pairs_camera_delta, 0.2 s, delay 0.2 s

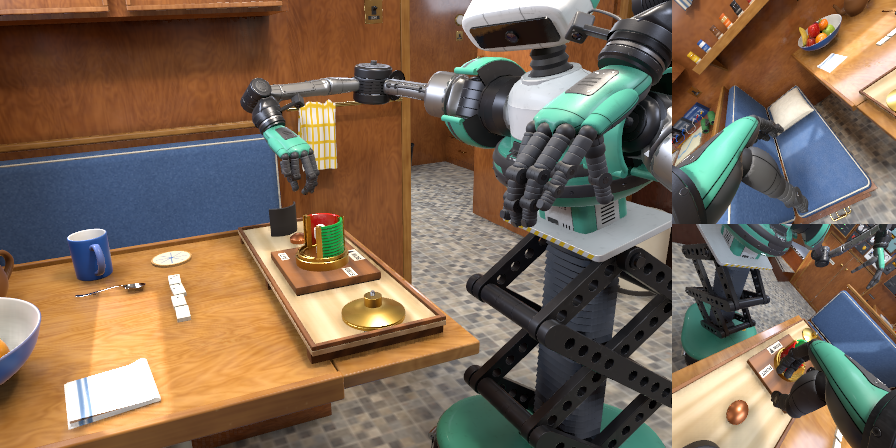R -76 -82 1200, 9 94 34, 68 19 -71, 26, tips 15 26 124, 24 68 125, 6 68 125, -10 40 66, -22 39 60. L 231 -23 566, 5 95 32, 94 -16 31, 96, tips 15 12 123, 21 -106 124, 4 -106 125, -13 -107 122, -28 -104 102. Base. Camera 471, -5 -95 -32

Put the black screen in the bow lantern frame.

R: position x=-37 y=+9 z=+88 rotation rx=-1.1 ry=-0.5 rz=+2.0 grip=+1 thumb thumb_x=+0 thumb_y=+0 thumb_z=+0 index index_x=+0 index_y=+1 index_z=+0 middle middle_x=+0 middle_y=+0 middle_z=+0 ring ring_x=+0 ring_y=+0 ring_z=-1 little little_x=+0 little_y=+0 little_z=+0 | L: position x=+0 y=+0 z=+0 | base forward=+0 left=+0 turn_left=+0.0
